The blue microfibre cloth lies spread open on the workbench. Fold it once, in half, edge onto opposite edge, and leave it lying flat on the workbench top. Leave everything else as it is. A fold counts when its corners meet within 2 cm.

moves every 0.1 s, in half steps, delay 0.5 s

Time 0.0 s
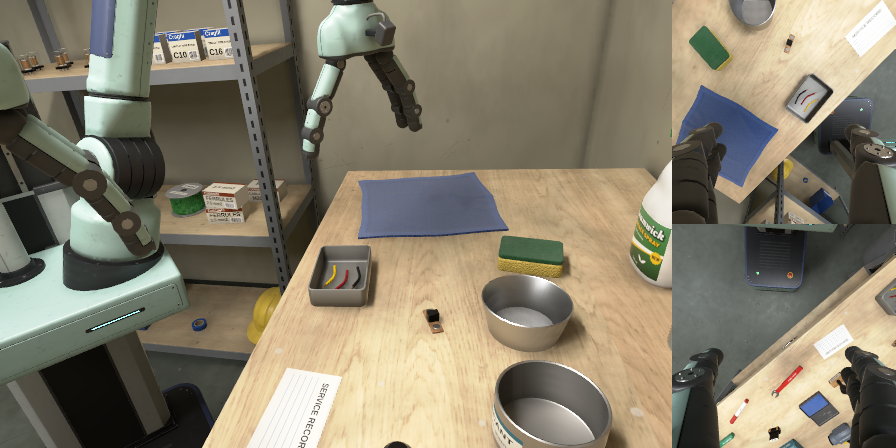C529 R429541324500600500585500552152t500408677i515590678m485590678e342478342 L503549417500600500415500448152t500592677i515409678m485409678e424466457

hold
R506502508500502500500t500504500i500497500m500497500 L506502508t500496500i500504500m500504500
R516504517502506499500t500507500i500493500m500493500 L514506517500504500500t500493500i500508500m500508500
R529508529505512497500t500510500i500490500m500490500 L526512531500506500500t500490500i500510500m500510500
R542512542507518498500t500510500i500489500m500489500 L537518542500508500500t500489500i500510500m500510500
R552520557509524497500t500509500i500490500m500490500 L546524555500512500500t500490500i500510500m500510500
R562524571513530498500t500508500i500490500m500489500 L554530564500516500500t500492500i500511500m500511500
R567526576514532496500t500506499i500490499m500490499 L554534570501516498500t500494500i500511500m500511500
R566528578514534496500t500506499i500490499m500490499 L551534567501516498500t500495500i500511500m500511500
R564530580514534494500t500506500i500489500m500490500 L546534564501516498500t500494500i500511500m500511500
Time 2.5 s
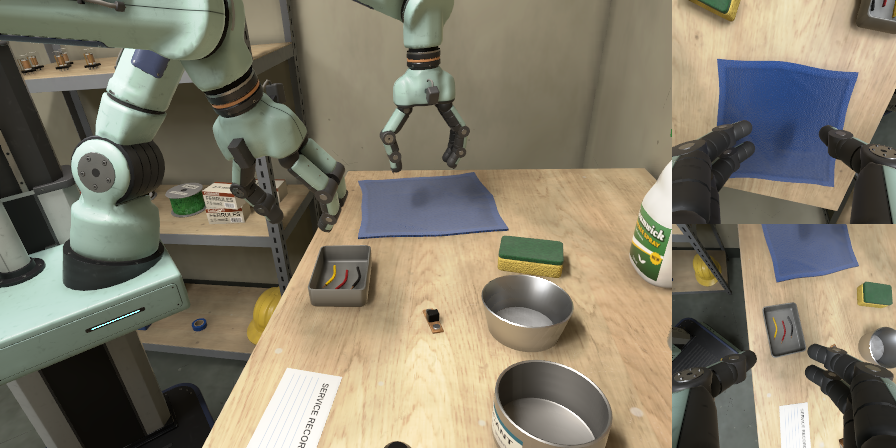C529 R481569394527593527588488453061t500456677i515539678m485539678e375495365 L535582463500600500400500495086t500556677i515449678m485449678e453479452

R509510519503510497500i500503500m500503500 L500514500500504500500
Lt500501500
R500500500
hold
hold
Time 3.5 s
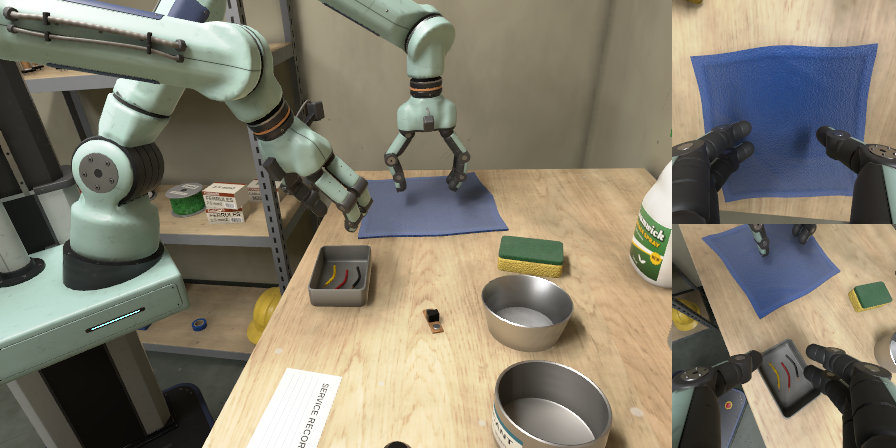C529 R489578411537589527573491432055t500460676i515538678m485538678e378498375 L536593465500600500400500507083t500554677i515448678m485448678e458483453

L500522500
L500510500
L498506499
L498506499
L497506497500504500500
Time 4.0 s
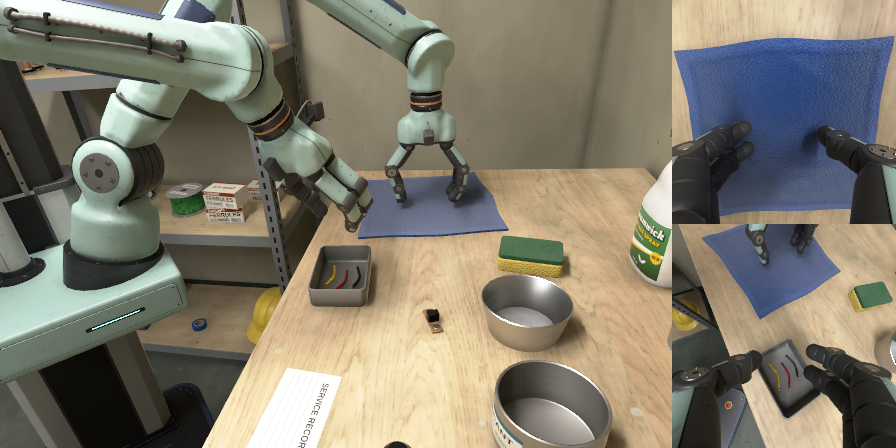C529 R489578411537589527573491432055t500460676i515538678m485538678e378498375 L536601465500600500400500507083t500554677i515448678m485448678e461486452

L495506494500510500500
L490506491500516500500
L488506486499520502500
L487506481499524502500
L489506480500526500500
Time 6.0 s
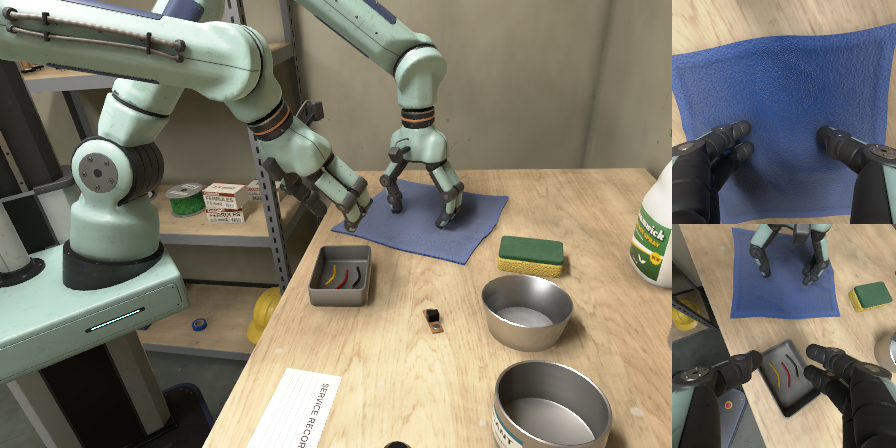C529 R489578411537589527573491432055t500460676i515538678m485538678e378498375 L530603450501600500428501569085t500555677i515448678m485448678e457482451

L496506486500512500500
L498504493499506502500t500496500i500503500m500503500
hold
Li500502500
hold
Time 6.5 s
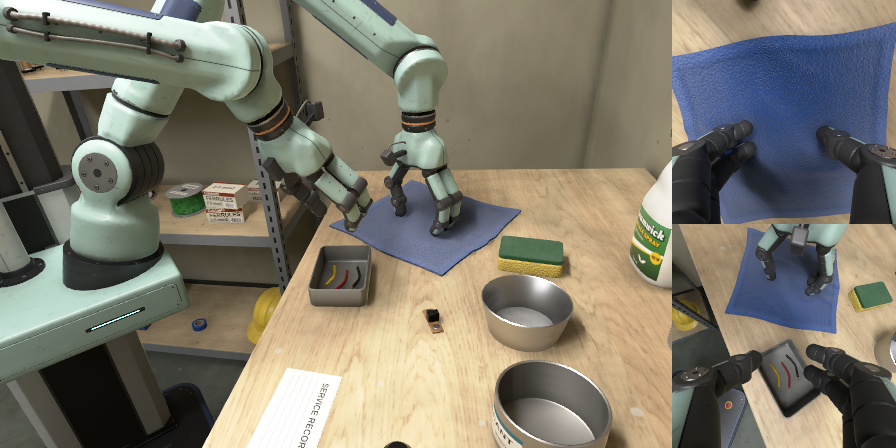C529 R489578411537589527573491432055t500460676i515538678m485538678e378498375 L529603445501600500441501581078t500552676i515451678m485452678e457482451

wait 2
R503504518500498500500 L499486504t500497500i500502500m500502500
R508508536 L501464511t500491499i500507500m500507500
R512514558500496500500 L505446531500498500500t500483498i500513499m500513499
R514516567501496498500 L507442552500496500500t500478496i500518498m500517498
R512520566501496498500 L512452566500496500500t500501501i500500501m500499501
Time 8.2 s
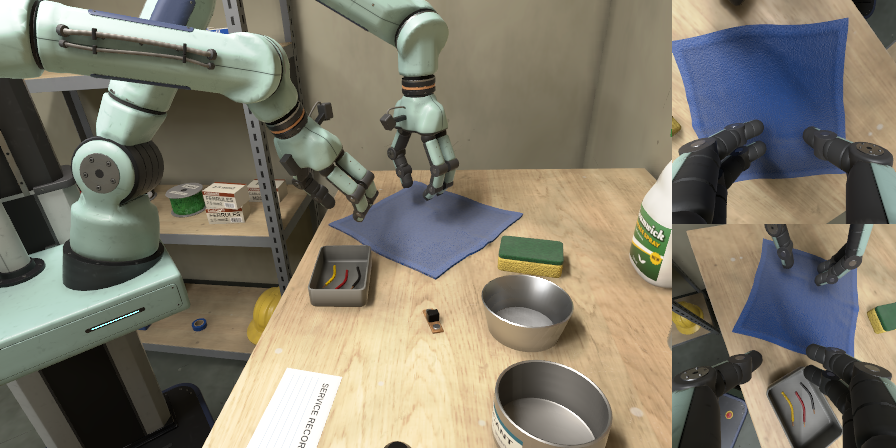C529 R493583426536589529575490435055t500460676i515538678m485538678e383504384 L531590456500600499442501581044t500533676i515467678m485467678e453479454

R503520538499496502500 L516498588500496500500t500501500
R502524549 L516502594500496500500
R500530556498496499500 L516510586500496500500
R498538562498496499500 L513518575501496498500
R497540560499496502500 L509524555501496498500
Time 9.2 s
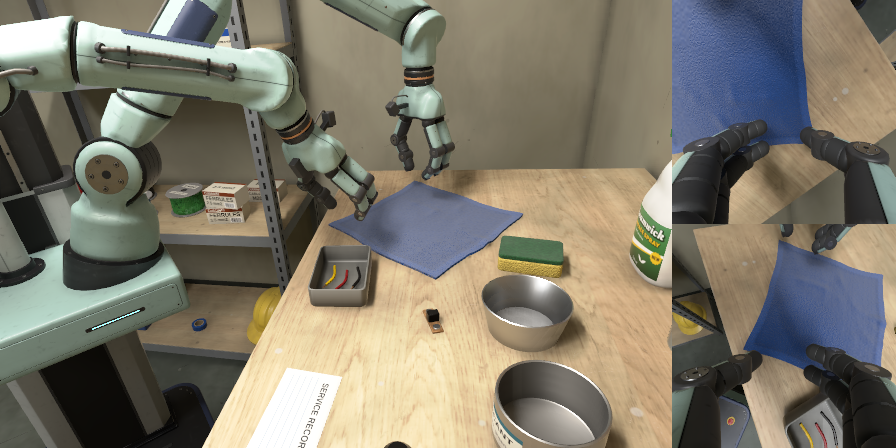C529 R493592443534589529578490438055t500460676i515538678m485538678e387513395 L536593485500600499438501579041t500533676i515469678m485469678e460486461

L498500499
hold
R500500500
R502506501 L500504500
R505516504 L500518500
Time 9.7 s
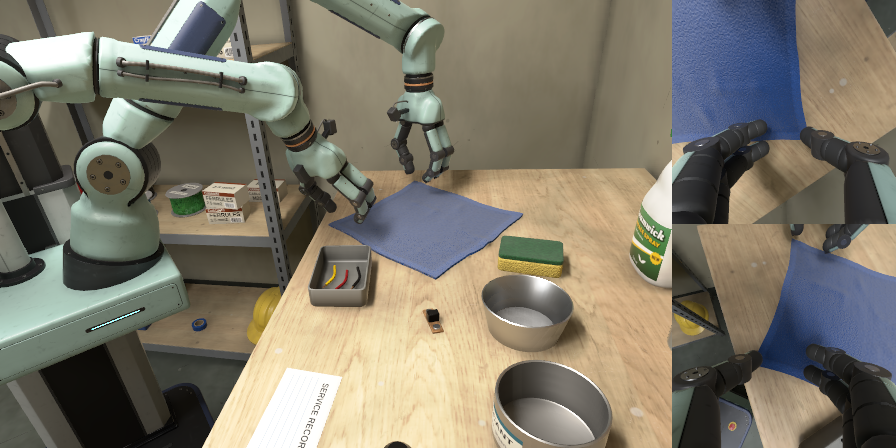C529 R493596448533590529579491439055t500460676i515538678m485538678e388515398 L537596487500600499437501577041t500533676i515469678m485469678e461488461

R505520506 L499530502
R505514504 L501532502
R502508501 L499524502502500499500
L500514500
R498504499 L499508498
R500506500 L500506500
R500506500 L500508500
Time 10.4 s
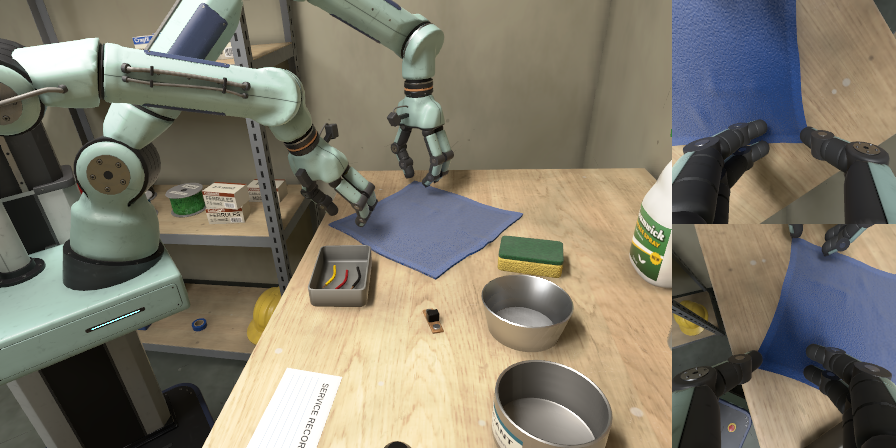C529 R494599449533590529579491439055t500460676i515538678m485538678e389518399 L537600488500600499437501577041t500533676i515469678m485469678e463489461

R500504500 L500510500
R500504500 Li500499501m500499501
hold
Lt500501501
Lm500498501
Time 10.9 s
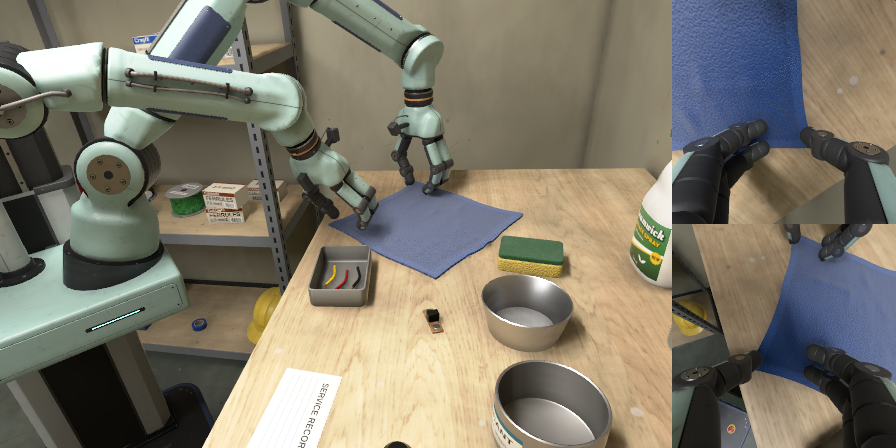C529 R494600449533590529579491439055t500460676i515538678m485538678e389519399 L537603488501600500437501577041t500532676i515469678m485470678e463490461

Li500498501
hold
R503504503
R505510504 L500508500
R505510504 Lm500498501
R504506501 Lm500497501
R502504501t500501500 Li500498501
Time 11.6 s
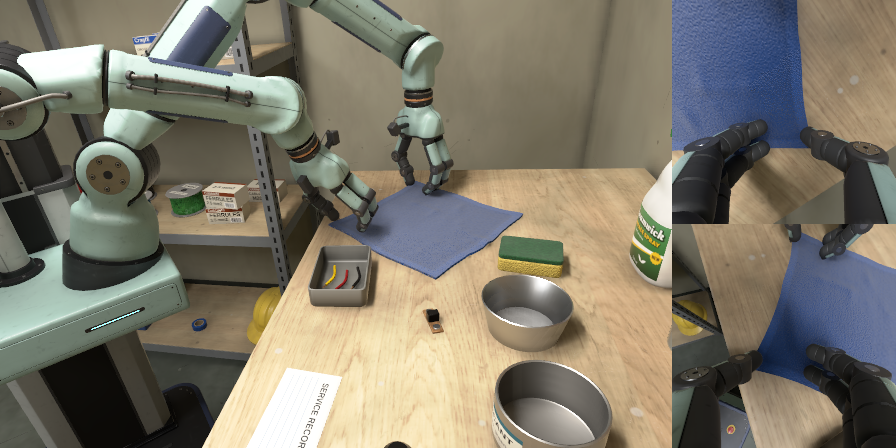C529 R494601449534589529579491439055t500460676i515538678m485538678e389519399 L537603488501600500437501577041t500532677i515469678m485469678e463490461

hold
hold
Rt500502500i500498500m500498500 L501508498t500497500i500502500m500502500
R502506499t500504500i500495500m500495500 L501508496t500495500i500505500m500505500
R505508497t500504500 L504508495i500505500m500505500
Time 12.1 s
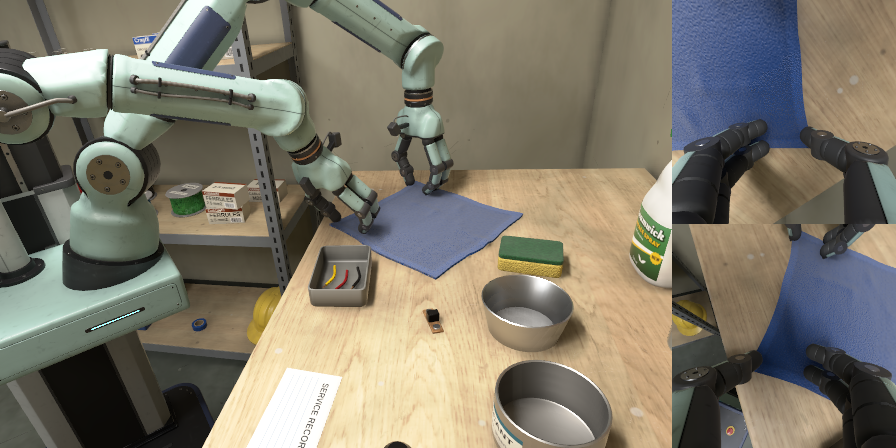C529 R494602450533589530579491439055t500461676i515538678m485538678e390521399 L537603488501600500437501577041t500532677i515469678m485469678e463490461

R506508495t500504500i500495500m500495500 L504508495t500495500i500505500m500505500
R506508495499498498500t500504500i500495500m500495500 L504508495t500495500i500505500m500505500
R504508495t500504500 L504508495t500495500i500505500m500505500
R506508493498500499500t500504500i500496500m500496500 L504508495t500495500i500505500m500505500
R506508493498502499500t500504500i500496500m500496500 L504508495t500495500i500505500m500505500
R506508495497500497500t500504500i500496500m500496500 L504508495t500495500i500505500m500505500
R506508495497500497500t500504500i500496500m500496500 L504508493t500495500i500504500m500505500
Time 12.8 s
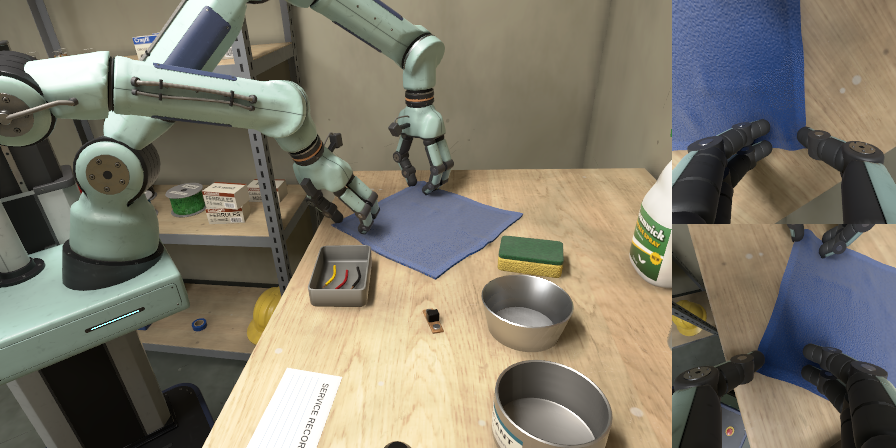C529 R495602449534589530579490439046t500464676i515532678m485533678e390521399 L538603487501600500437501577030t500527677i515475678m485475678e464490461

R508508494497500497500t500504500i500496500m500496500 L504508493498500499500t500495500i500504500m500505500
R508508494t500504500i500496500m500496500 L504508493t500495500i500504500m500505500
R506508493497500497500t500504501i500496501m500496501 L504508493t500495500i500504500m500505500
R506508493495500496500t500504501i500496501m500497501 L504508493t500495500i500504500m500505500
R506508493495500494500t500504500i500495500m500496500 L504508493t500496500i500504500m500505500
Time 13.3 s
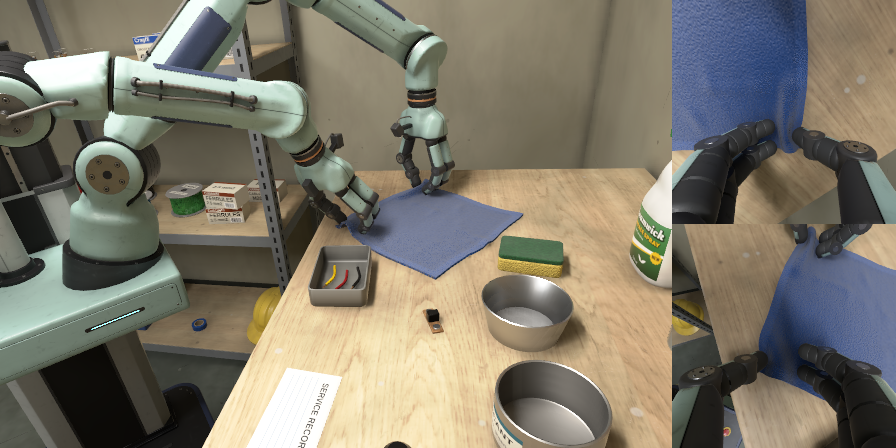C529 R496602448535589529579488440035t500469676i515526678m485527678e390521399 L539603486501600500437501577016t500520677i515481678m485481678e464491461

R508510494495500494500t500505500i500494499m500495500 L504508493t500501500i500504500m500505500
R508508494495502494500t500505500i500494499m500495500 L507508492t500501500i500504501m500505500
R506508495493500494500i500495500 L506508493498500499500i500504501m500506500
R506508495493500494500t500504500i500495500m500496500 L504508495i500504501m500506500
R506508495494500492500t500504500i500496500m500496500 Lt500499500i500505500m500506500
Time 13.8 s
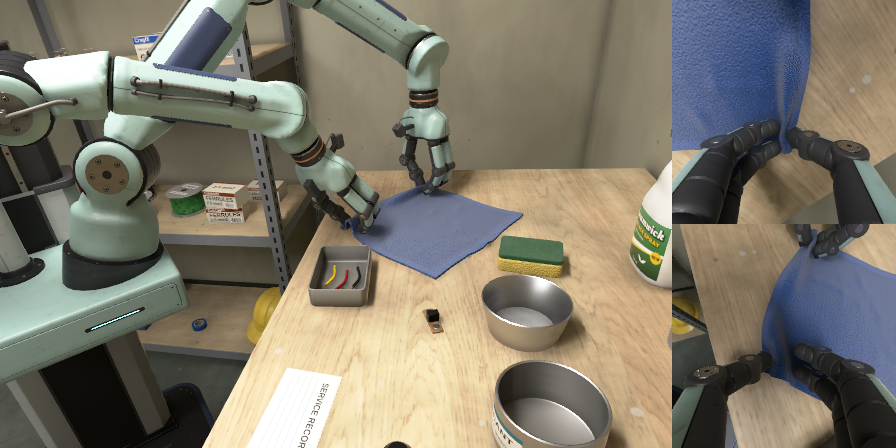C529 R497602447537589527579485440025t500474677i515521679m485522678e390521399 L539603485502600500437501577006t500515677i515486678m485487678e465491460

R506508493492500491500t500503501i500495500m500496501 Li500506499m500506499
R506508495492500491500t500503501i500495500m500496501 Lt500492497i500505498m500506497
R505508497493500494500t500503501i500495500m500496500 L501508498t500484493i500510495m500512494
R503508497495500496500t500503501i500495500m500495500 Lt500477489i500514492m500517491
Rt500504501i500494500m500494500 Lt500478490m500518491
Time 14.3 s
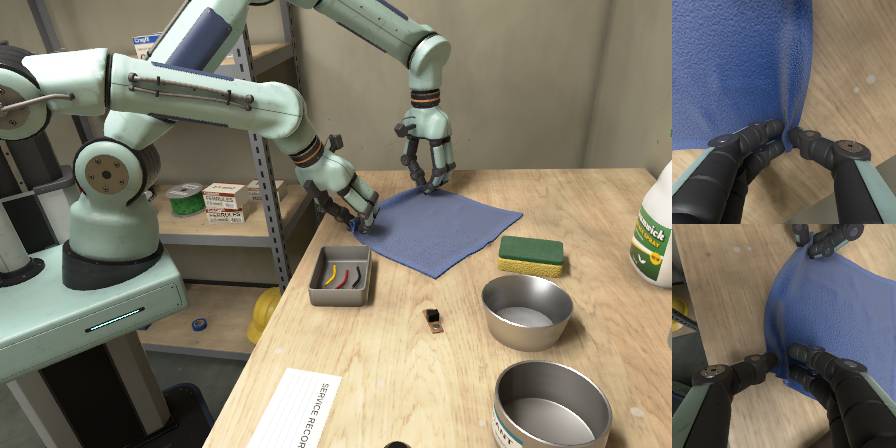C529 R499602446542588524577479440010t500481676i515514678m485515678e389519400 L540603484502600499437502577004t500518677i515492679m485491679e465491460

R501508498t500499500i500493499 Lt500480491
Rm500493499 L500506500m500516493
Rt500508497i500492497m500493497
Rt500516494i500488494m500488494
Rt500524490i500483491m500483491
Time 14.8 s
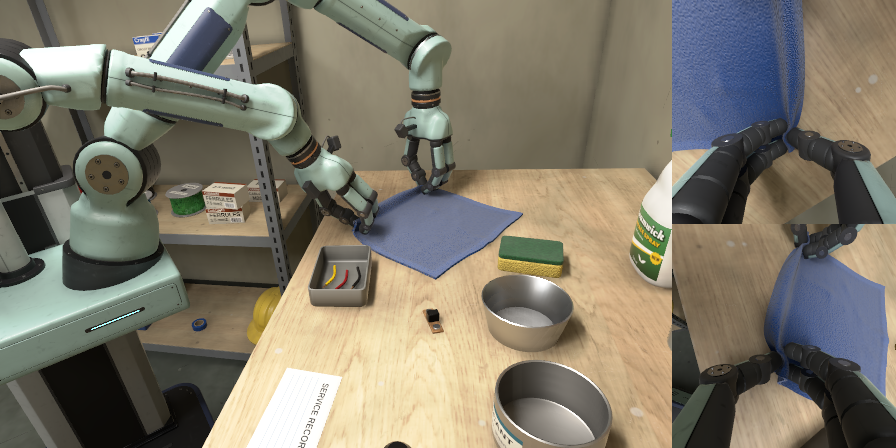C529 R500602445547586520576472442001t500486677i515509679m485510679e387517402 L540603483502600499437502577000t500515676i515495677m485494678e465491460

R499496498502502501500i500482491 L501494498
R500480494504504501500 L504476495
R504456487506508500500 L510456488
R513438479509512498500 L515440479499500502500
R520440468511514499500 L524440468499498502500
R527452460514516502500 L535450454
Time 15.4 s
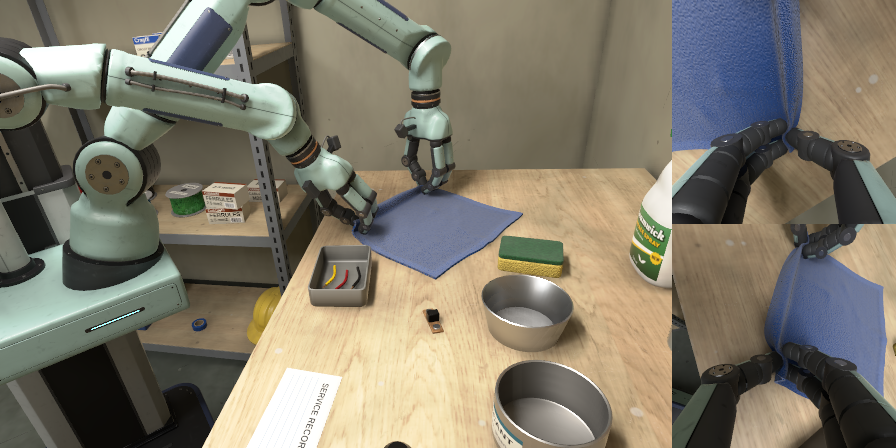C529 R500602445547586520576472441000t500487677i515507679m485508679e387517402 L540603483502600499437502577000t500515676i515495677m485495678e465491460

R534472450514518502500 L542474444
R537494444513516500500 L546496436
R539518445511512499500 L548518437499498502500
R539532445508510500500 L547530441
R538538449506508500500 L544536444
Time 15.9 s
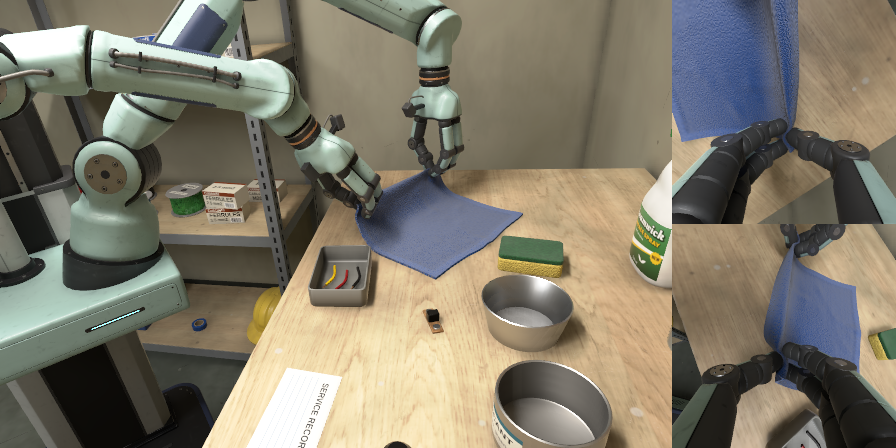C529 R504588438549584522568479430000t500487677i515507679m485508679e386513398 L547589475501600499436502577000t500515676i515495677m485495678e464489457

R536538455504506499500 L538538451
R530532463502504499500 L530532463
R520524475t500521490 L522524475
R510512486 L510512486
hold
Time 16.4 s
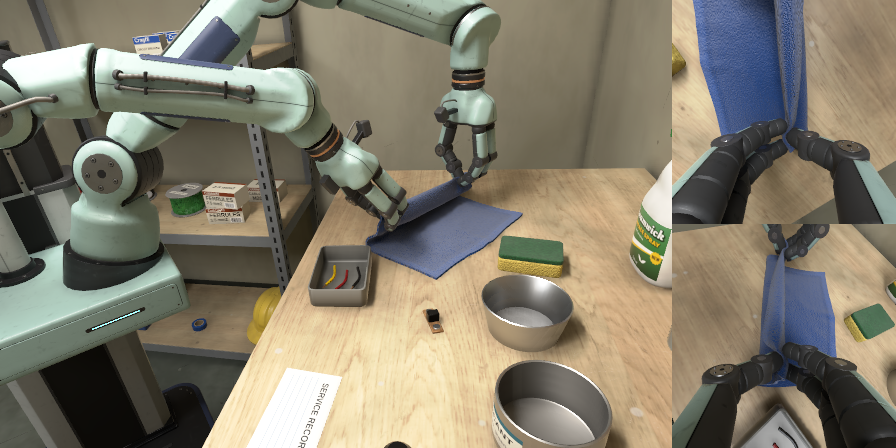C529 R515594424551583524561485422000t500487677i515507679m485508679e392523390 L559594460500600499435501576000t500515676i515495677m485495678e473498451

hold
L500498500
R500500500
Rt500519491i500484492m500485493 Lt500482492i500512494m500514493
Rt500507495i500497496m500497496 Lt500493496i500500498m500501497
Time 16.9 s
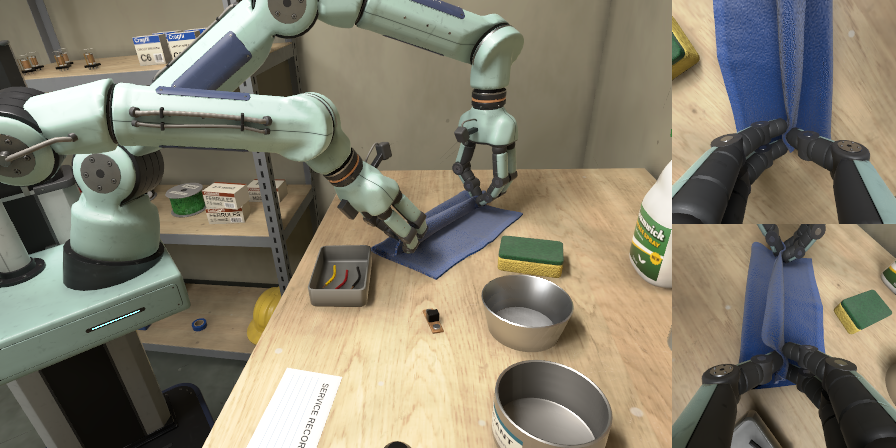C529 R518598419552582524560485421000t500487677i515507679m485508679e395531388 L563599455500600499435501576000t500515676i515495677m485495678e478503448

Rt500490499i500514499m500514499 Lt500509500i500483501m500484500
Rt500482500i500516499m500521500 L500500500t500517501i500482501m500479500
Rt500480501i500522500m500523501 Lt500519502i500477501m500478500
Rt500487501m500514500 Lt500512501
Rt500496500i500509500m500505500 L498500499t500504500i500492500m500493500
Ri500503500
Rt500501500 L500500500t500499500
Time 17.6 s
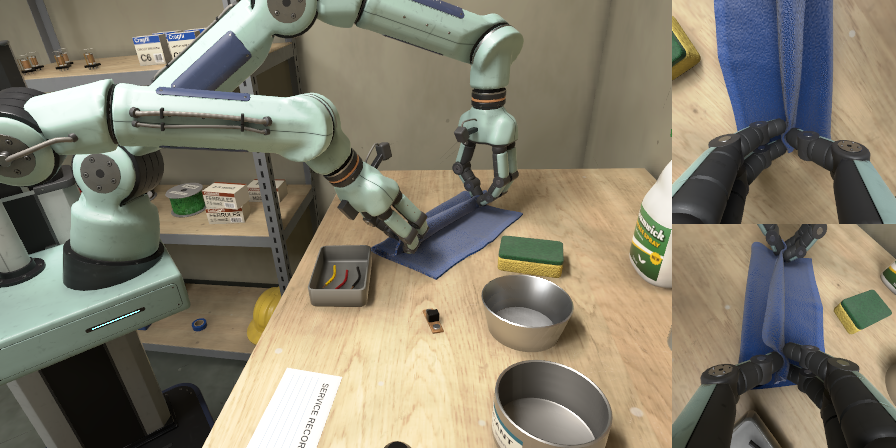C529 R519598419552582524560485421014t500480675i515516678m485517677e395531388 L563599455500600498435501576014t500521675i515484677m485484678e478503448

R501500496502500499500 L503502497
R507504492503502497500 L507504492
R514504481504502495500 L514504481
R521506473505502491500 L523504473
R528502462506502487500 L529504465502500499500
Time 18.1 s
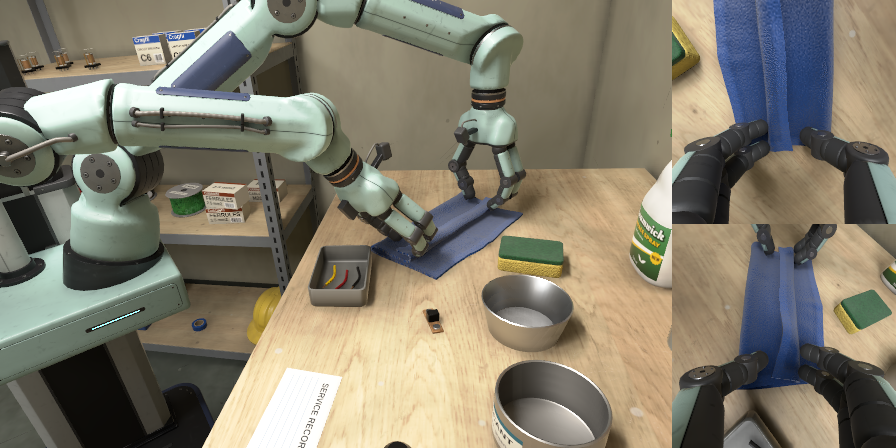C529 R519598419552582524560485421039t500468676i515530678m485530678e395531388 L563599455500600498435501576039t500532676i515470678m485470678e478503448

R533500460506504485500 L533500460
R534496456507504483500 L533496458
R530492461506502485500 L532492462
R527484466506502487500 L528484469501500498500
R516466475505502491500 L520466475
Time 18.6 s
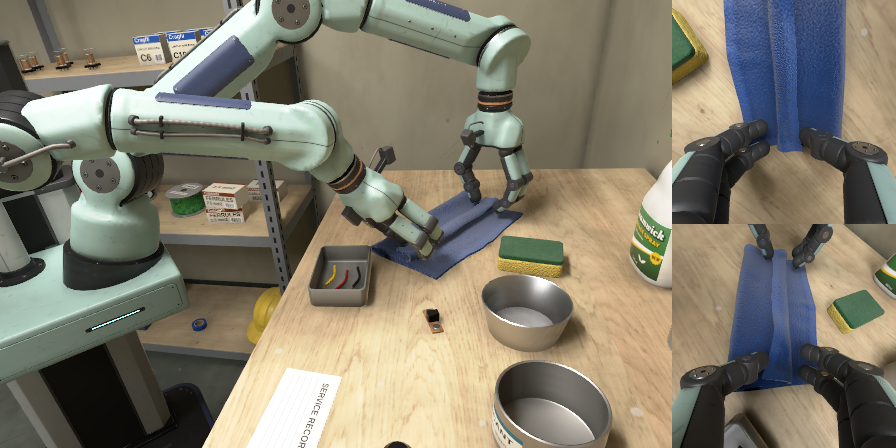C529 R522599415556579525558485420039t500469676i515530678m485530678e396532383 L566600451500600499435501576039t500531676i515470678m485470678e481508445

R500442485502500492500 L510440486
R483420495502500492500 L500420500
R466410509505500491500 L488410513
R457412518505498491500 L479410523
R456424522502498494500 L476424526
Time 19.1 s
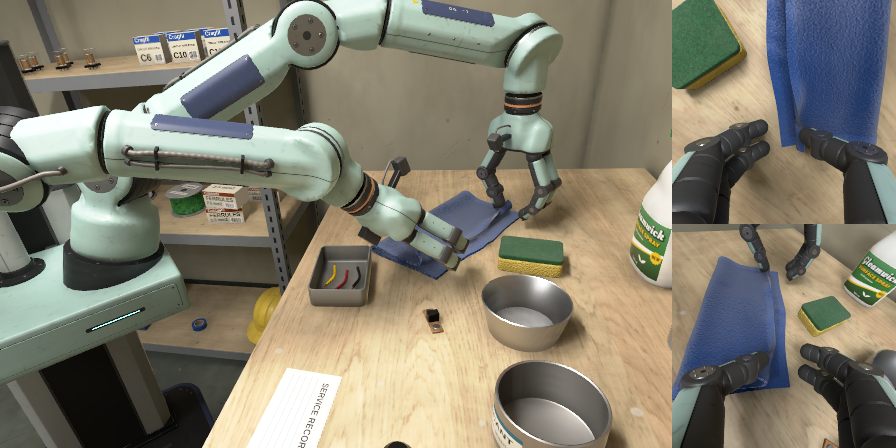C529 R531596404566569528553482417039t500469676i515530678m485530678e397535376 L575597440501600500435501576039t500531676i515470678m485470678e486516440

R465444519501498496500 L481446523
R481472513 L490474512
L497494503
hold
hold
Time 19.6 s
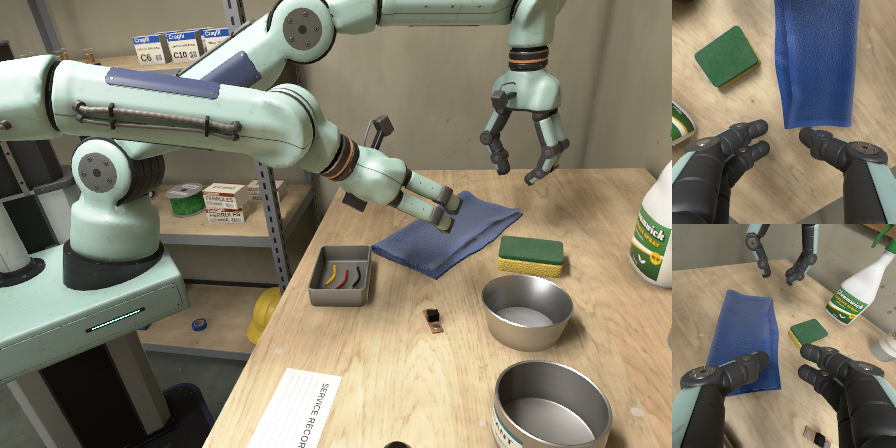C529 R523574407571563530553480417039t500469676i515530678m485530678e387512371 L572575444502600500435501576039t500531676i515470678m485470678e482509441

L498498499
hold
hold
hold
hold
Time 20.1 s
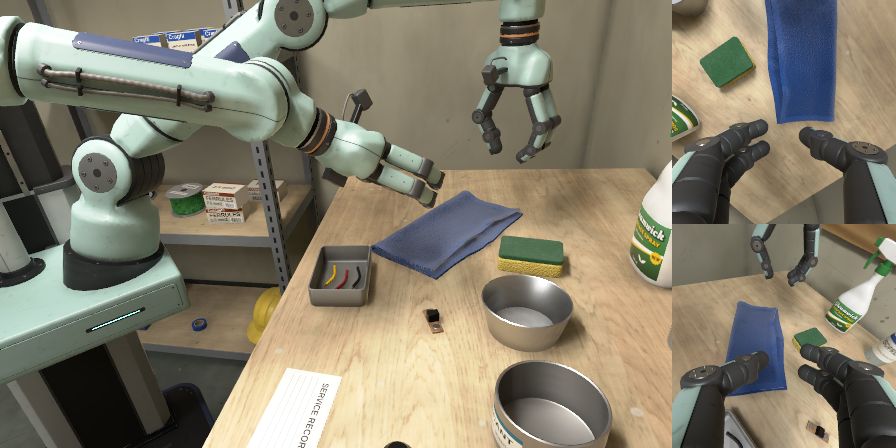C529 R520571408572562531553480417039t500469676i515530678m485530678e385509371 L571572445502600500435501576039t500531676i515470678m485470678e481508442

hold
hold
hold
hold
hold
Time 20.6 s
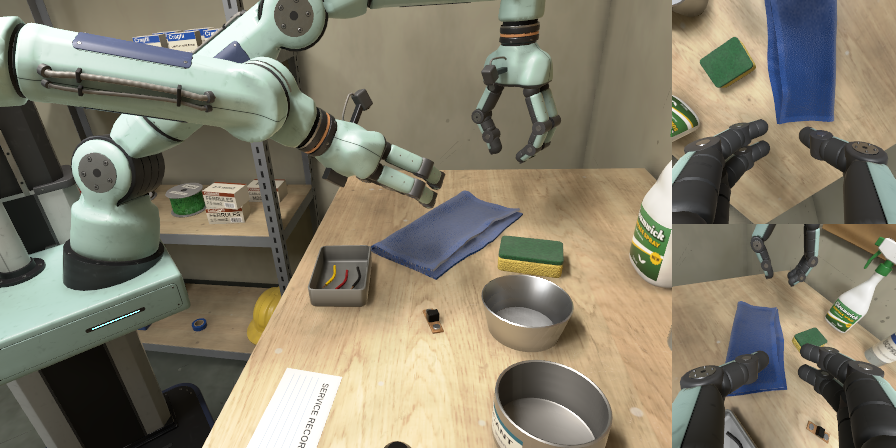C529 R520571408572563531553480417039t500469676i515530678m485530678e385509371 L571572445502600500435501576039t500531676i515470678m485470678e481508442

hold
hold
hold
hold
hold
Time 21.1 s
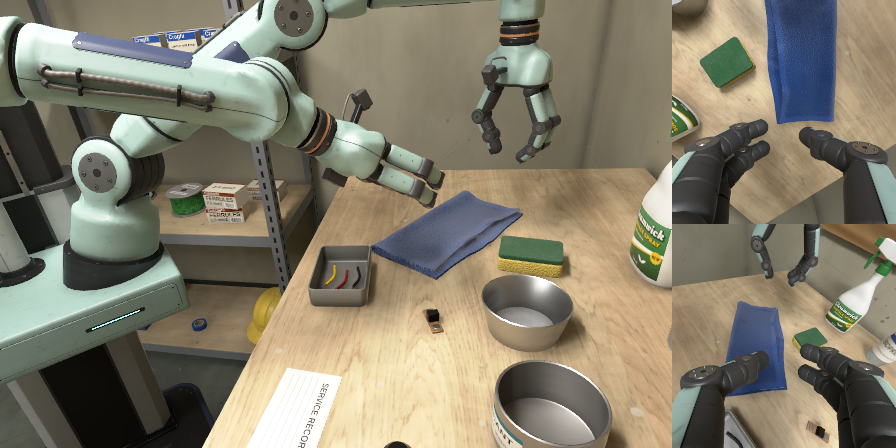C529 R520571408572563531553480417039t500469676i515530678m485530678e385509371 L571572445502600500435501576039t500531676i515470678m485470678e481508442

done
